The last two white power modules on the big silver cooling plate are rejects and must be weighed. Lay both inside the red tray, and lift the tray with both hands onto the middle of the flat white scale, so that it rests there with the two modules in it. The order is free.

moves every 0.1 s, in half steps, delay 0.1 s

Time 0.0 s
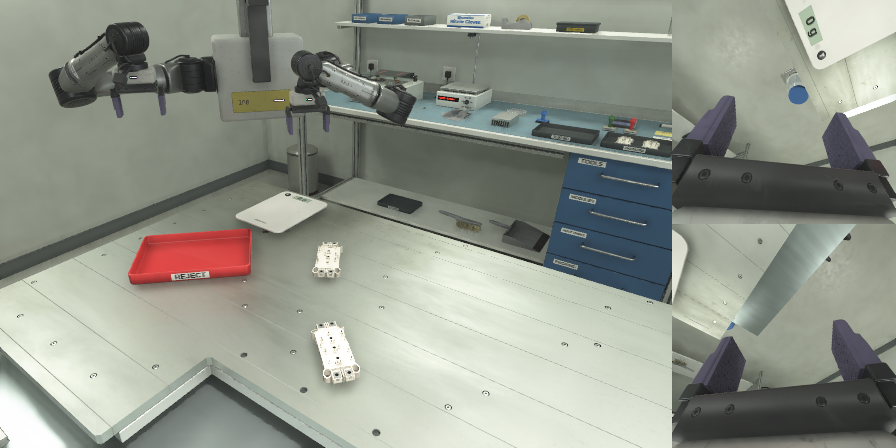C528 R371575550500600500403500477094e309565590 L476596582500600500403500477094e543584613

hold
B501501500
B505504499
B510508498
B515513496
B520518495
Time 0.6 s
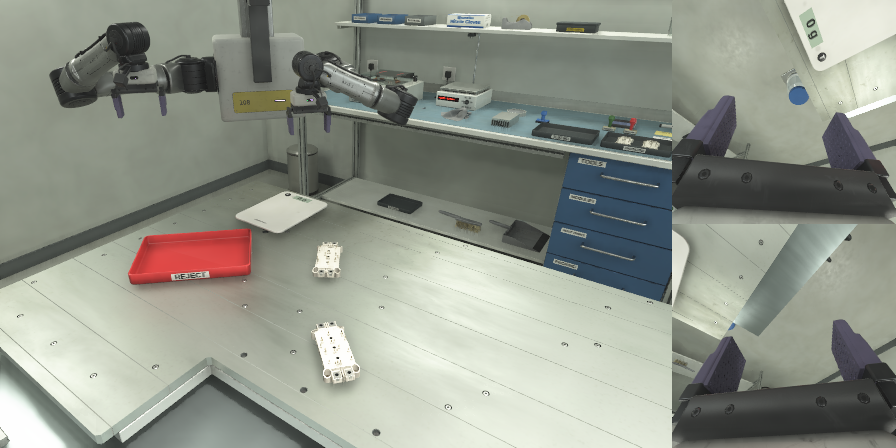C528 R372575549500600500403500477094e311565589 L477596580500600500403500477094e545584611

B525521494
B530525494
B534529492
B537533491
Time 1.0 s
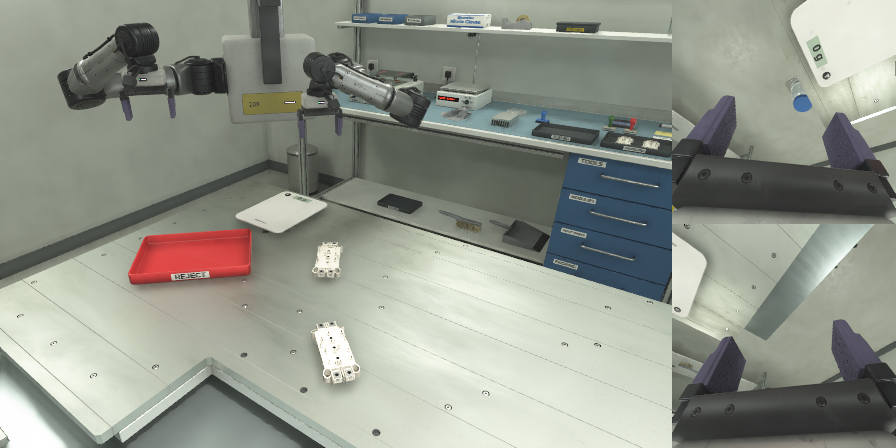C528 R380575542500600500402500479094e320565583 L486596572500600500402500478094e554584601

B541537490
B544540490
B547542489
B549545488
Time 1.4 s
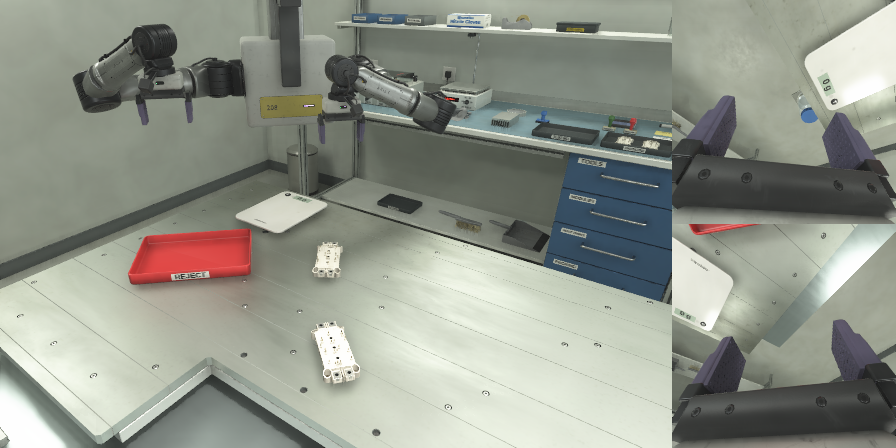C528 R395575531500600500402500481094e335565573 L502596557500600500402500481094e570584585

B550548488
B552551488
B553552487
B554553487
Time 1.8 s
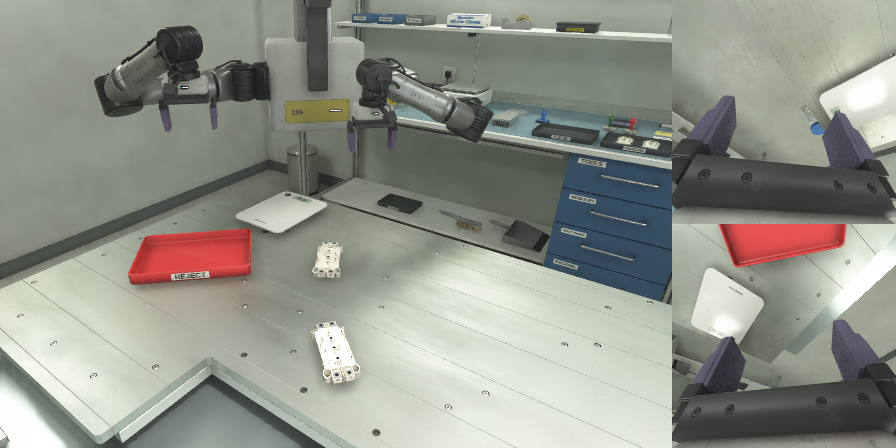C528 R414575516500600500401500485094e356565560 L522596539500600500401500484094e591584564

B553554487
B553555487
B552555486
B551555487
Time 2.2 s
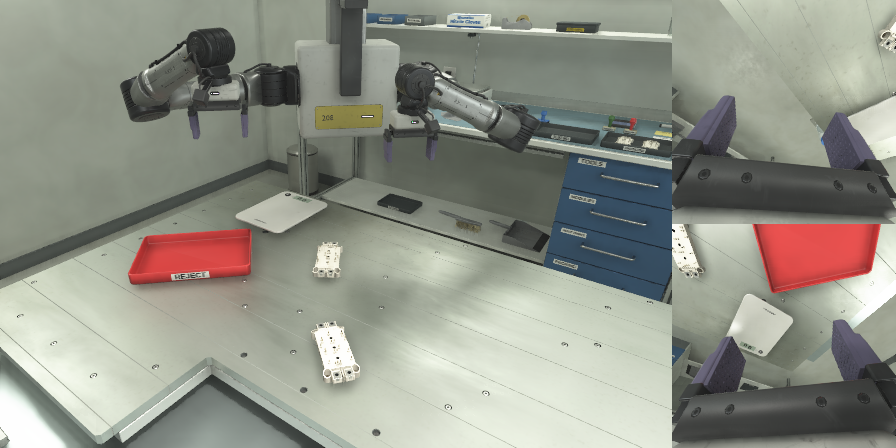C528 R435575500500600500401500489094e378565547 L543596518500600500401500488094e613584541

B549554487
B547552488
B545551488
B542549489
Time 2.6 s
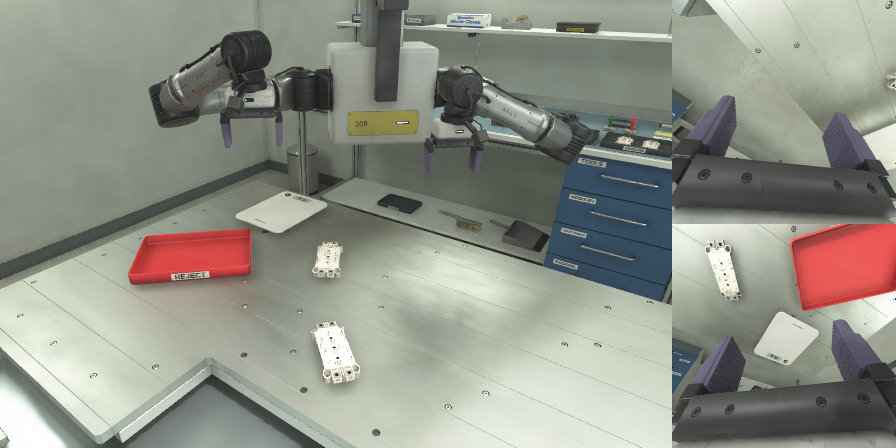C528 R455575484500600500400500492094e400565533 L564596499500600500400500492094e635584519

B539546489
B536542490
B532539491
B528535492
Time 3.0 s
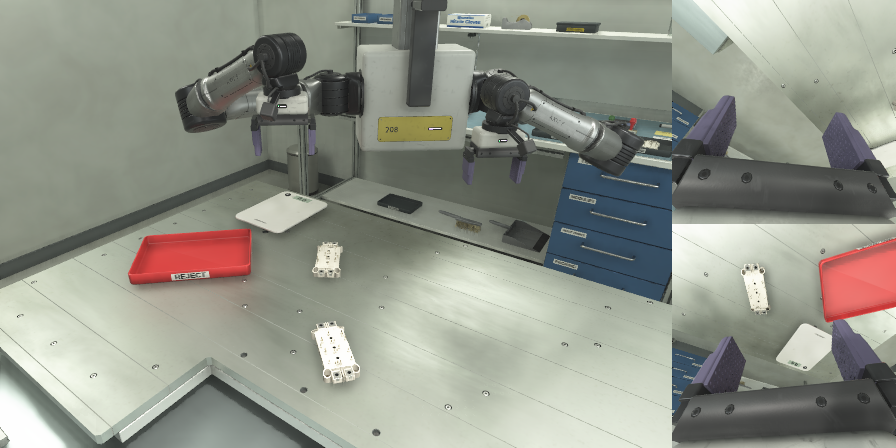C528 R472575471500600500400500496094e419565522 L581596482500600500400500495094e653584500

B525531493
B521527494
B517522495
B513516497
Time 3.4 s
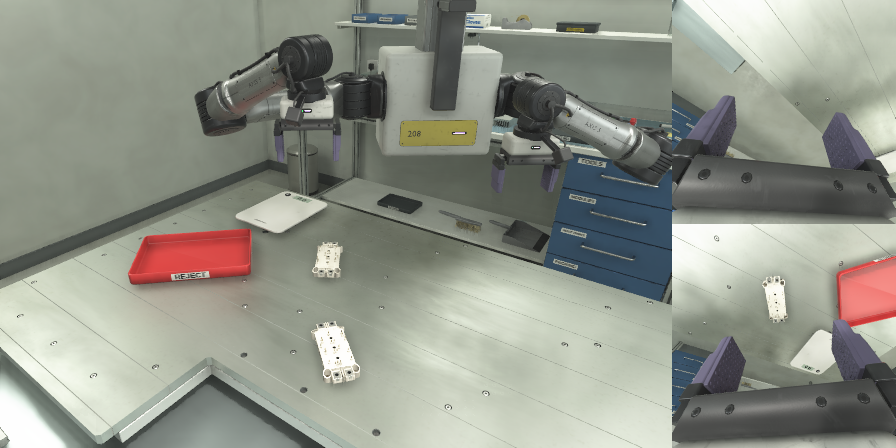C528 R483575463500600499400500498094e431565515 L593596471500600500400500497094e665584488

B509511498
B504506499
hold
hold
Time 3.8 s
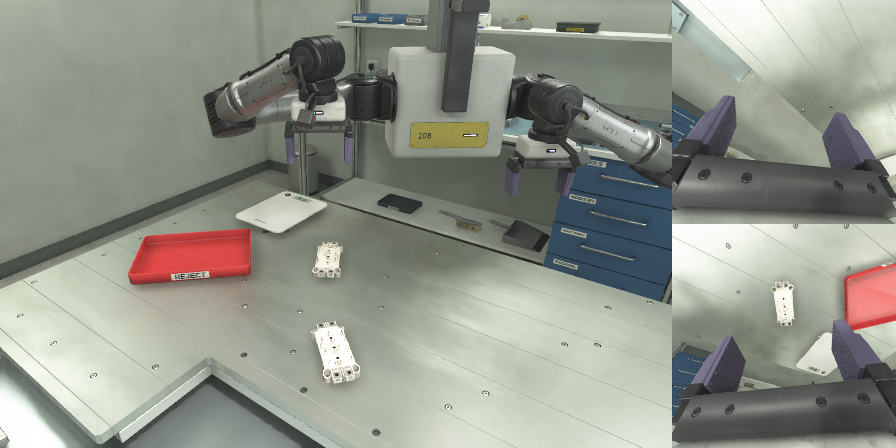C528 R488575459500600500400500498094e436565512 L597596467500600500400500498094e669584483

hold
hold
hold
hold
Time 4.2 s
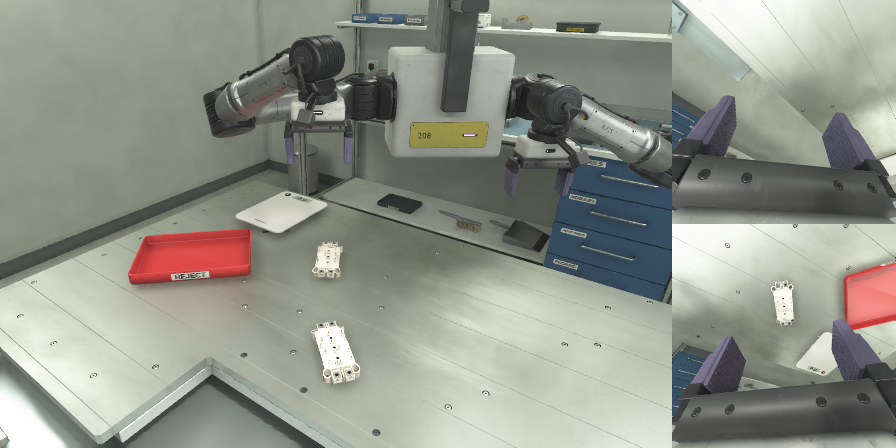C528 R487575460500600500400500498094e436565512 L597596468500600500400500498094e669584484

hold
R500516484500498500500e501498498 L515508506500494500500e524492511
R501536469500496500500e503494495 L536518513500486500500e549482522
R503558454500494500500e507492492 L558526518500478500500e574472536
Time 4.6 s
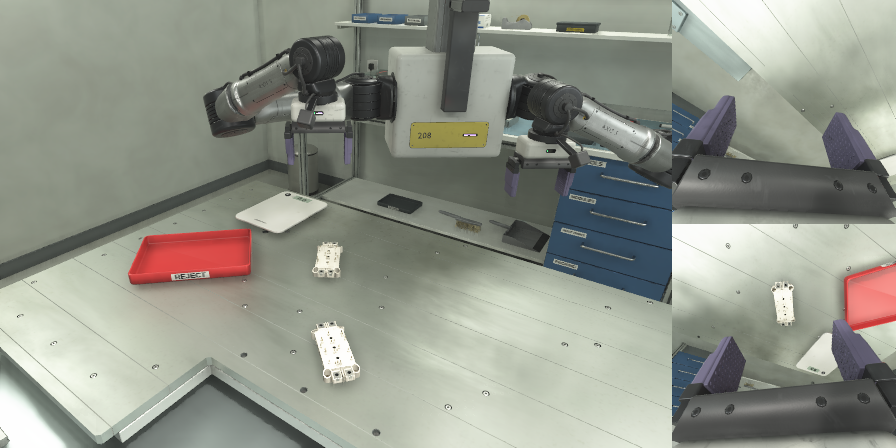C528 R487576459500600500400500498094e436564512 L598596468500600500400500497094e671583484

R502572442500492500500e511504483 L571530520500474500500e586466547
R501580432500492500500 L579530523500470500500e591456559
R504584429500492500497 L583530523500468500500e591454568
R506588430498492499500 L582530524502468501500e578474570
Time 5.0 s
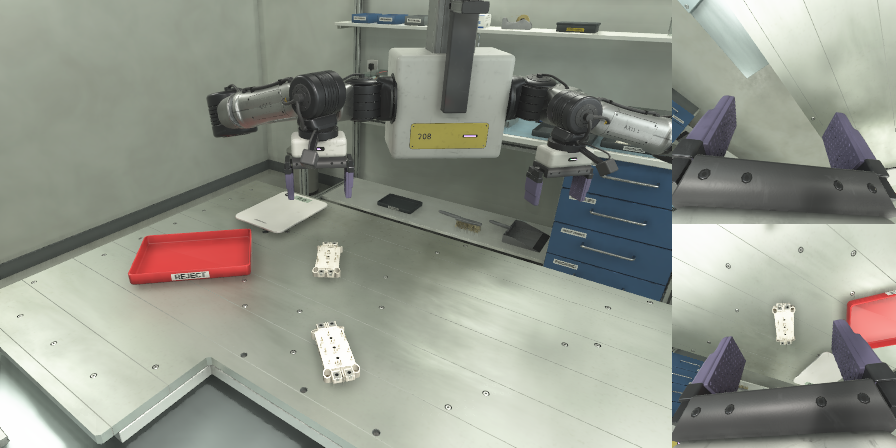C528 R488590447500600500400500493094e439565508 L611602472500600499402500479094e688576494

R508588431498490499496e530534466 L574528522502472501500
R504588429497490501500 L554522518500478500500
R503594428499490502500 L537516511500486500500
R505586425497492501500 L519502506
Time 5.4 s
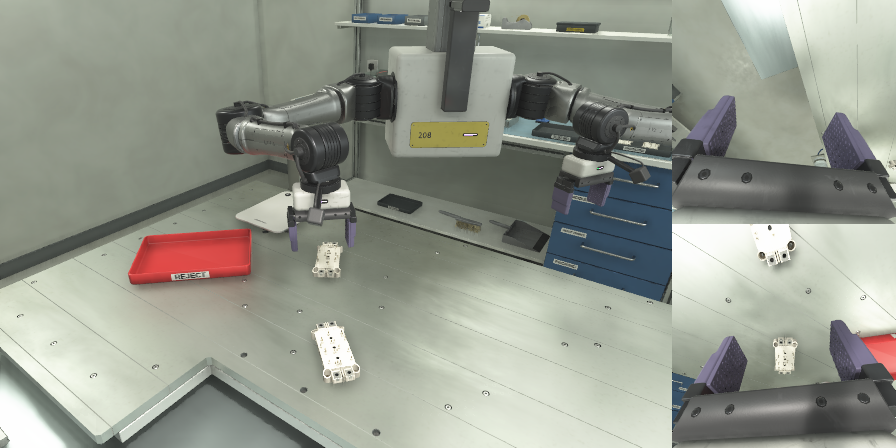C528 R489609433500600500401500486090e445572501 L626608477500600500409500459094e701575507

R507588424498492499500
R506584430500492500503
R504578438499492502500
R504562452497494501500
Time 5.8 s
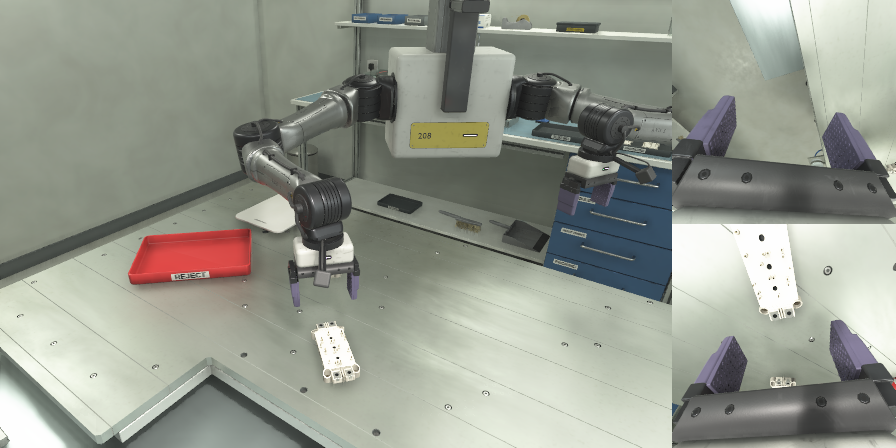C528 R490627418500600500402501480090e456580492 L629609478500600500410500457094e703575509

R505542466498496499496
R503520481 L500500500
hold
hold
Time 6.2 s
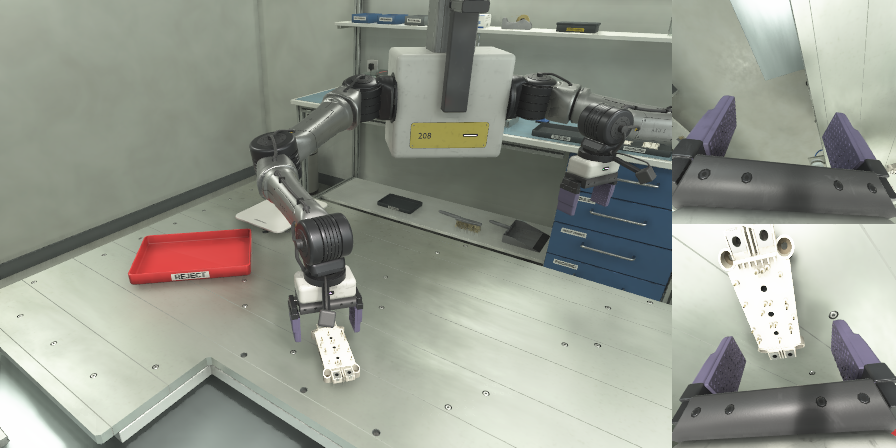C528 R490636410501600500403501477092e464584487 L629609478500600500410500457094e703575509

hold
hold
hold
R513514484500500500494
R525528470499500502484
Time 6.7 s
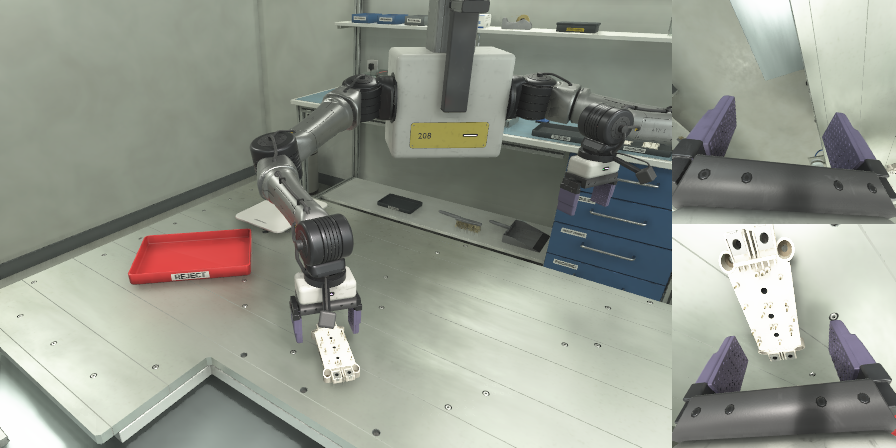C528 R490636410501600500403500477088e464584487 L629609478500600500410500457094e703575509

R527536467
R515534476500500500460
R504524489500500500460
R500510496500502500460
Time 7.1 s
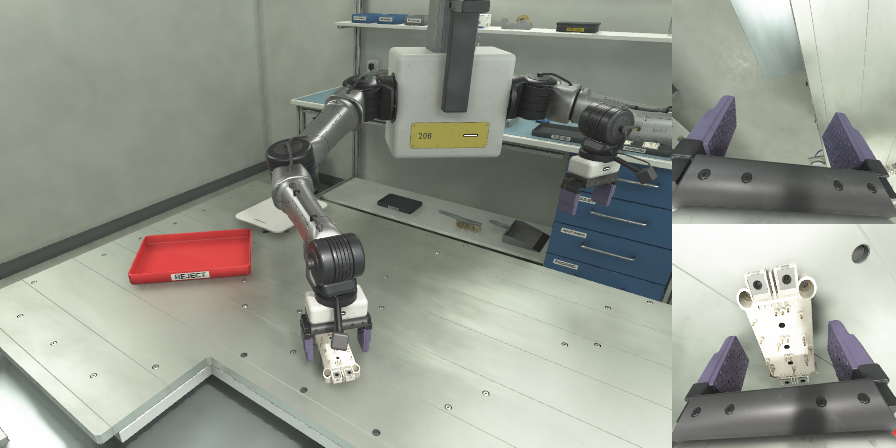C528 R495643404500600500403500477081e473587483 L629609477500600500410500457094e703575509

R501502498500500500464
R500500500500500500500
hold
hold
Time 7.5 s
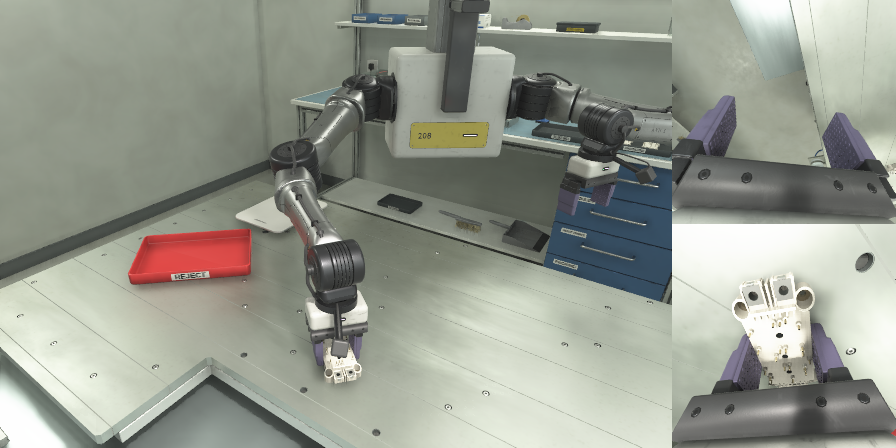C528 R495644404500600500403500477052e474588482 L629609477500600500410500457094e703575509

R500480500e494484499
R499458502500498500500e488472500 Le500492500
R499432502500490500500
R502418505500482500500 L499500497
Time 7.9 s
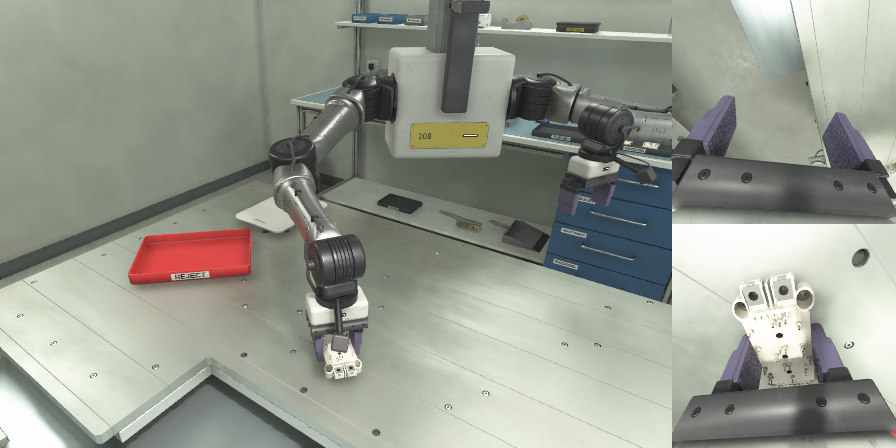C528 R495640404500600500403500477052e473585482 L629609478500600500410500457094e703574509

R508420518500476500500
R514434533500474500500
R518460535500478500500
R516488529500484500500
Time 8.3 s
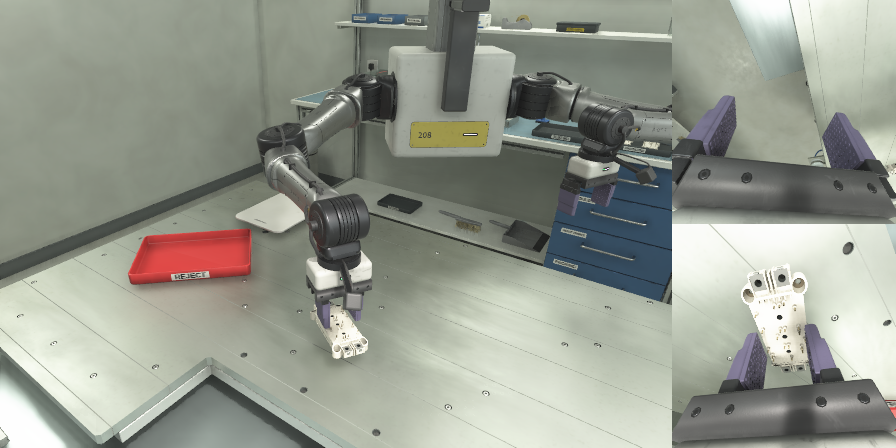C528 R496625408500600499407500462037e467578484 L629609477500600500410500457094e703574509

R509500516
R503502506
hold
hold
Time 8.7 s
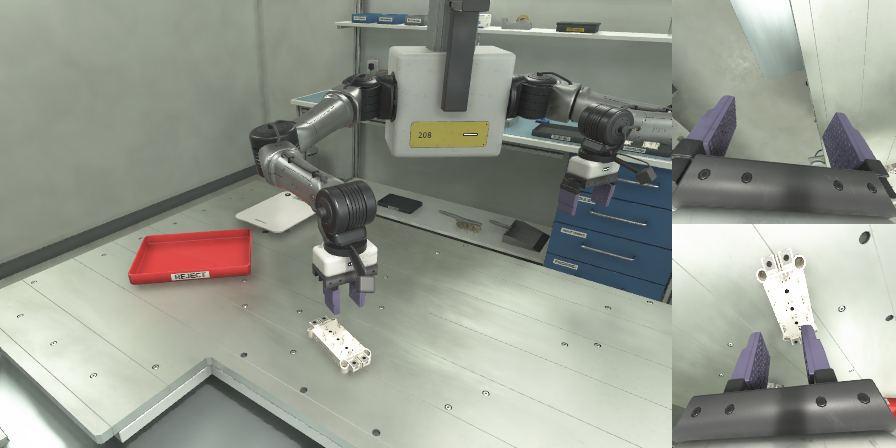C528 R498623412500600499410500456036e464578486 L629609477500600500410500457094e703574509

R496516498503496499516
R492532493503490499540
R490548490500486500500
R491552488500486500540
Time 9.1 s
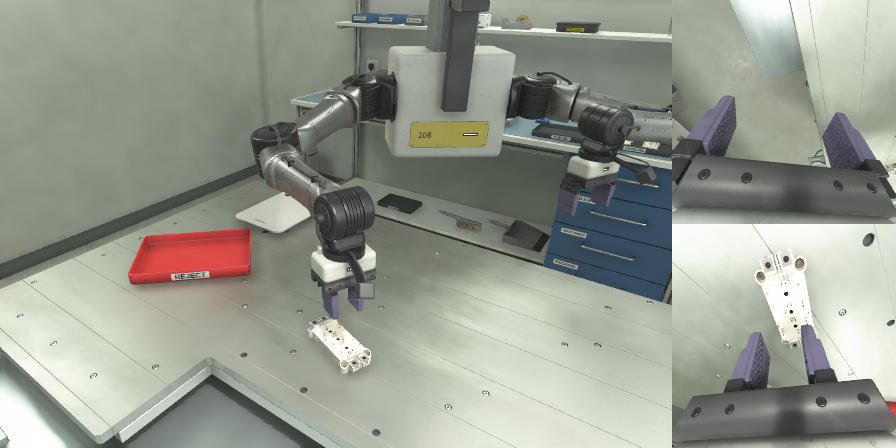C528 R498626411500600500412501453040e465580486 L629609477500600500410500457094e703574509

R494546490500488500539
R497532494500492500500e506508497
R496516498500496500500e501500498
hold
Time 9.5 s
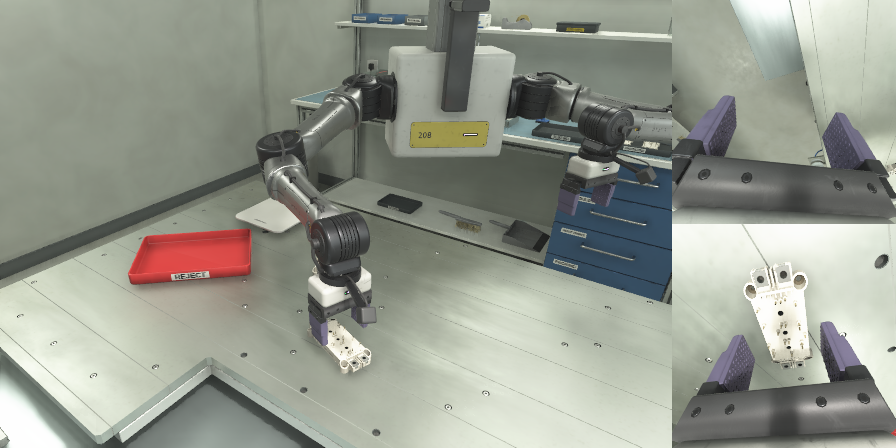C528 R496635409500600500416501446076e467583485 L629609477500600500410500457094e703574509

R498500499
hold
R500504500500500500492
R499516502
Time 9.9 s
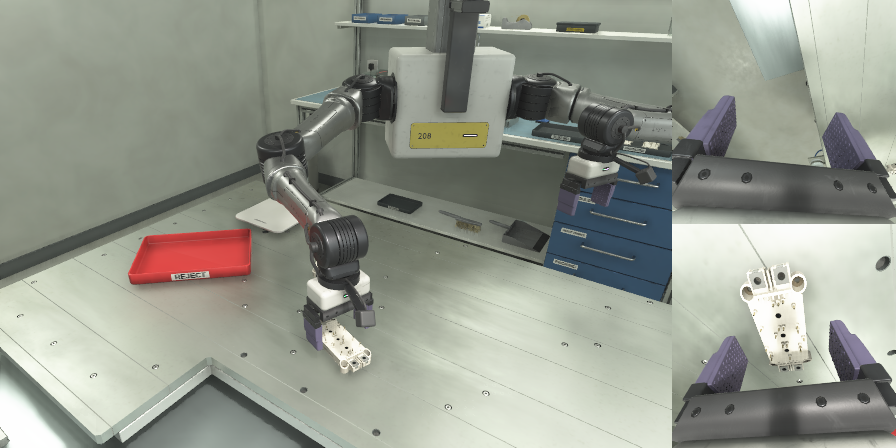C528 R496636409500600501416501445088e467583485 L629609477500600500410500457094e703574509

R498532504497502501484
R500538504
R500534504500500500460
R499522502500500500464
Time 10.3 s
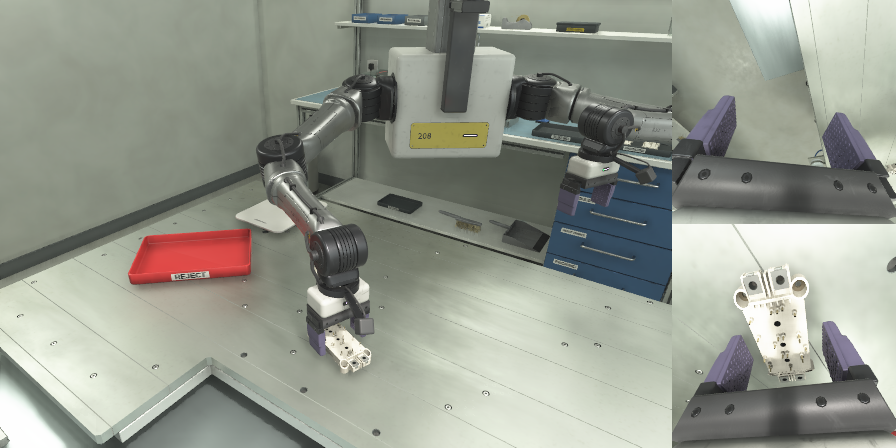C528 R496642410500600499416500446072e467586485 L629609477500600500410500457094e703574509

hold
R500502500
hold
hold
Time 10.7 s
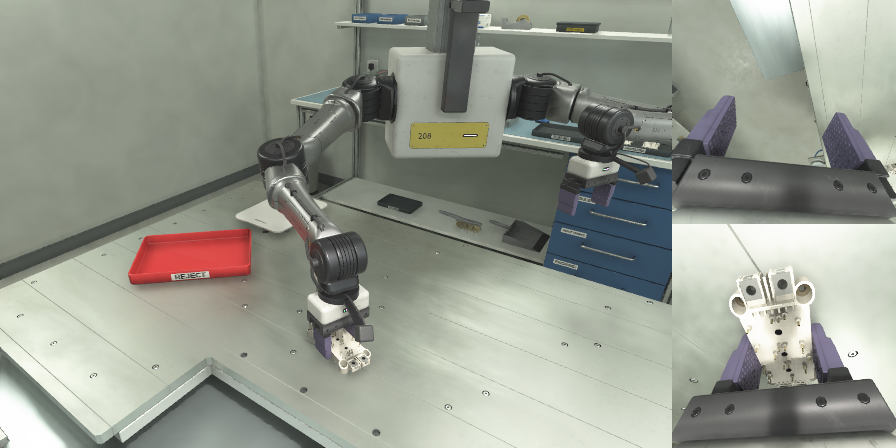C528 R496644410500600500416500446052e467587486 L629609477500600500410500457094e703574509

R497476501
R496448500
R497418501500508500500
R505406503500516500500
R513424509500518500500e487462502
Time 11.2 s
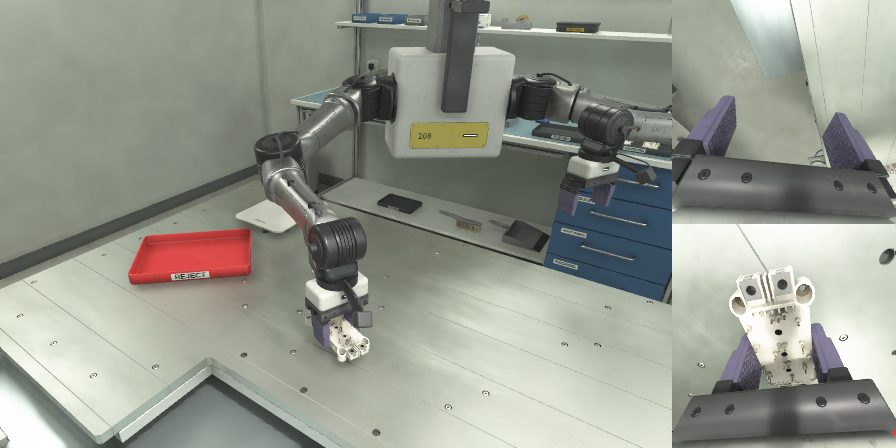C528 R495635410500600500415500448052e465583486 L629609478500600500410500457094e703574509

R516452513500514500500
R510478510
hold
hold
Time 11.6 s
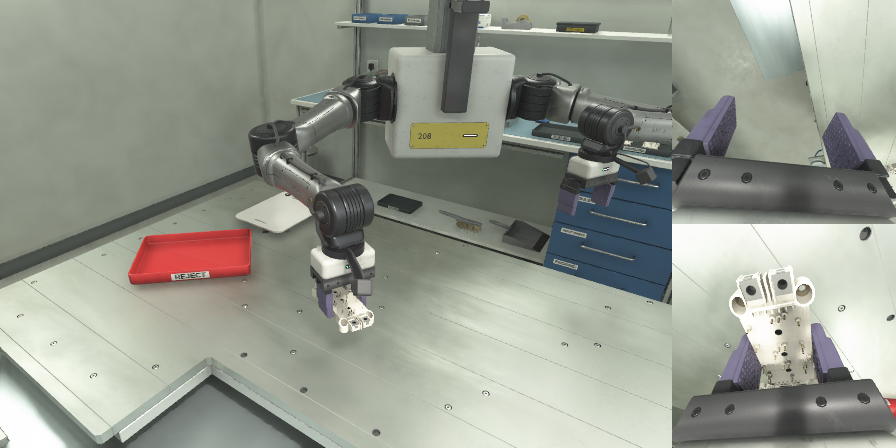C528 R498624412500600499410499456052e463578486 L629609478500600500410500457094e703574509

hold
B498497498
B493490492
B485481483
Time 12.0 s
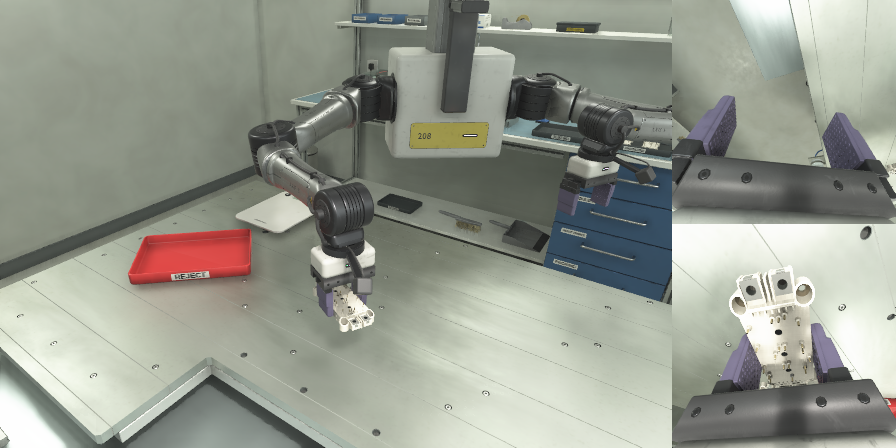C528 R497624413500600499410500456052e463578487 L628609477500600500410500457094e703574509

B477470473
R492500507 B471460466
B467453460
B466448456
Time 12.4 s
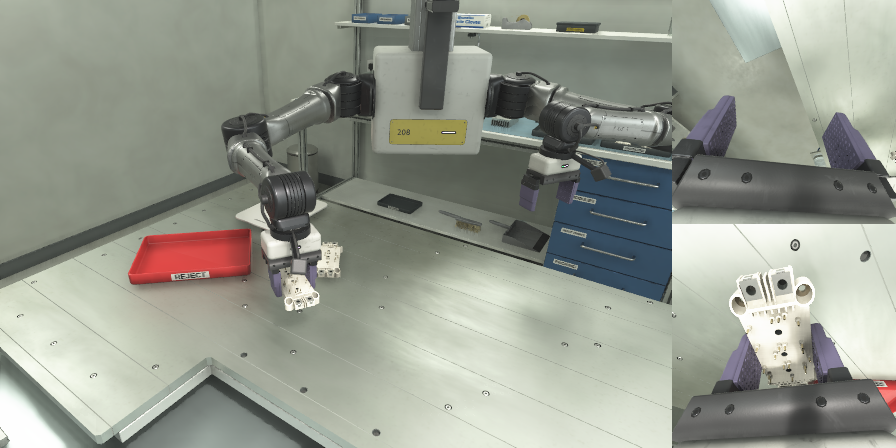C528 R470624429500600499407500464052e446578503 L606609483500600500406500465094e687574508

B466444453
B467443454
B471444456
L502500501 B476449460
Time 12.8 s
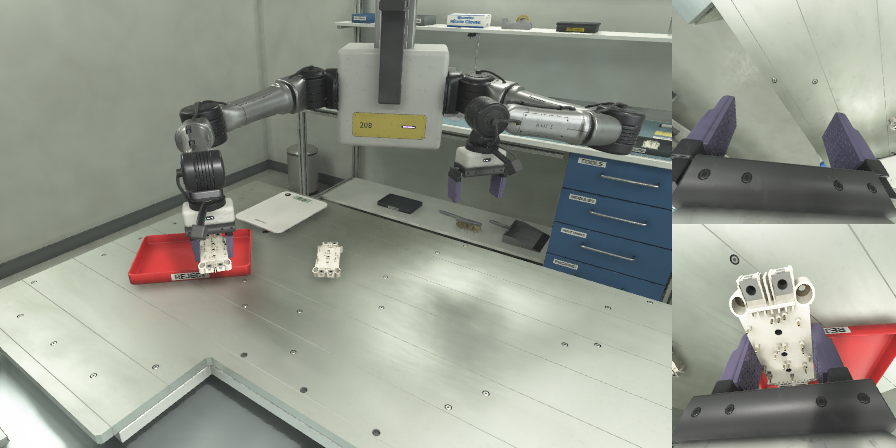C528 R428624459500600499403500477052e414578535 L570609494500600500403500478094e654574508

B481457466
B486466474
B491477482
B496489491
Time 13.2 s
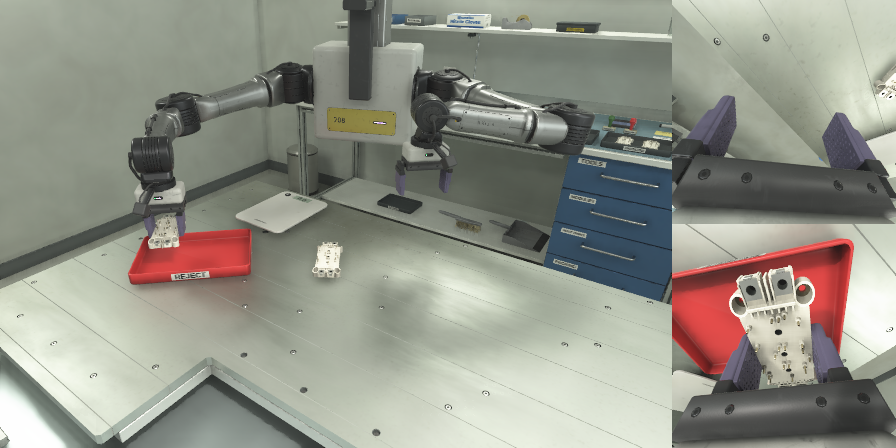C528 R399624481500600499401500485052e391578560 L544609503500600500401500487094e627574509

hold
hold
hold
hold
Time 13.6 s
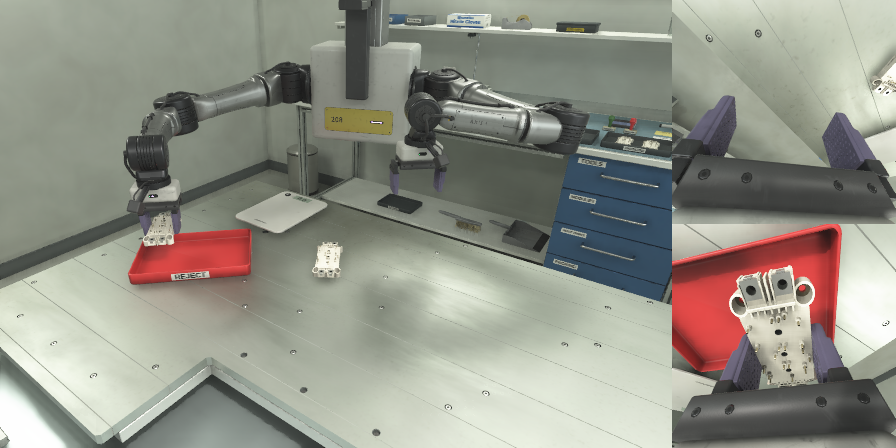C528 R398624482500600499401500486052e388578564 L543609503500600500401500488094e623574509

hold
hold
hold
hold
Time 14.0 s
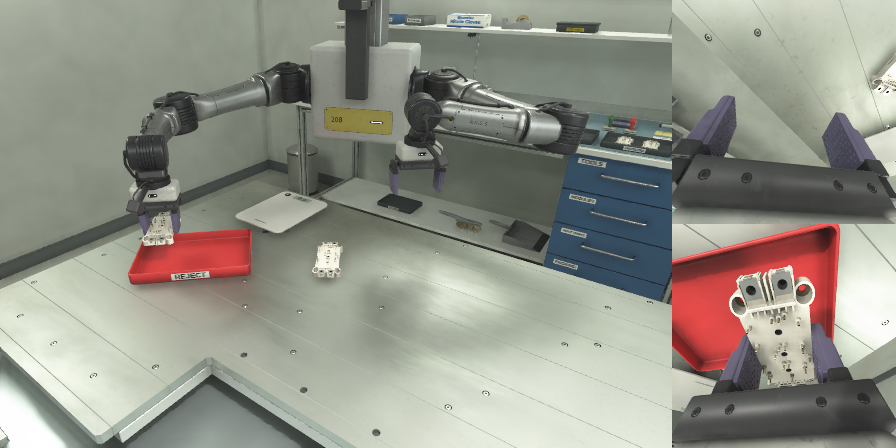C528 R398624482500600499401500486052e388578564 L542609503500600500401500488094e623574509

hold
R499516502
R499536502
R497554505
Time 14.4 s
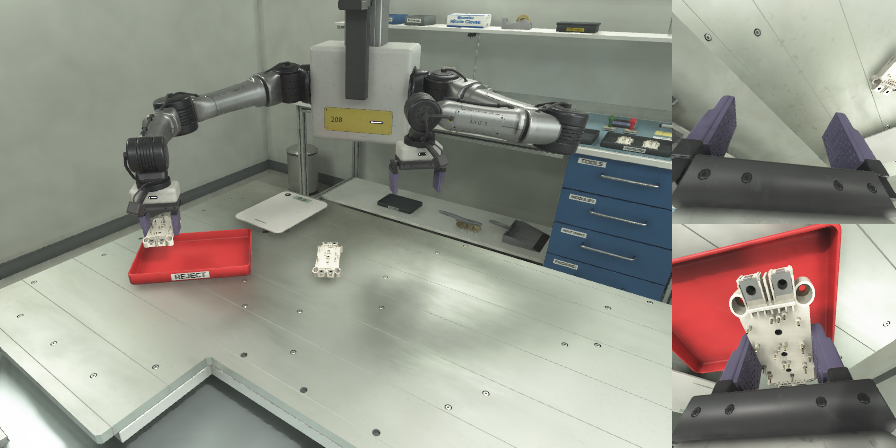C528 R397626483500600499401500486052e388579564 L542609503500600500401500488094e623574509

R497560505501498498500
R497556501
R501546498500500500500
R502536496
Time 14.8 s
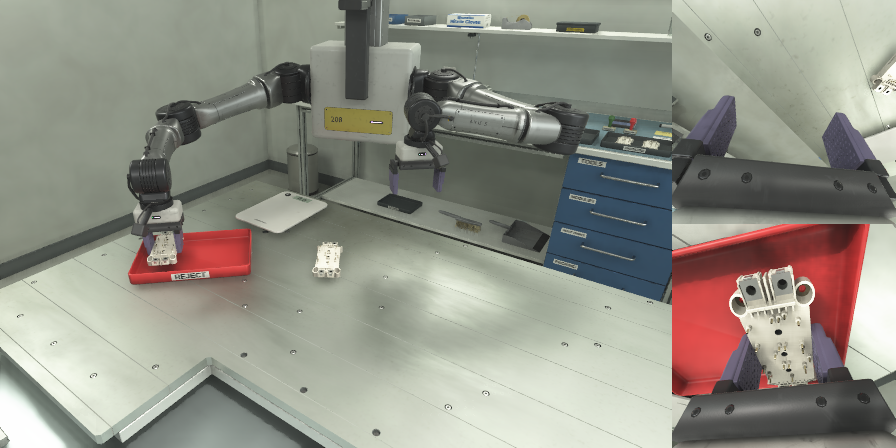C528 R397638483501600500401501486052e389585564 L542609503500600500401500488094e623574509

R501530498500500500520
R500518500
R500506500
hold
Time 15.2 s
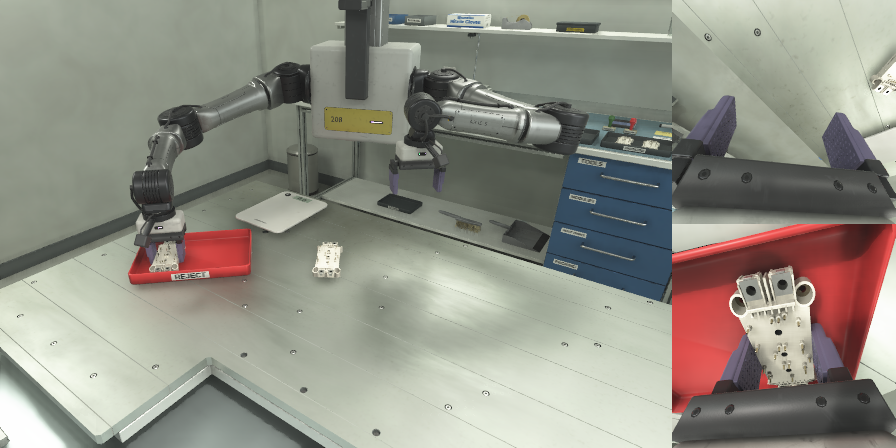C528 R397643483500600500401500486053e390588564 L542609503500600500401500488094e623574509

hold
hold
hold
hold
R501478498
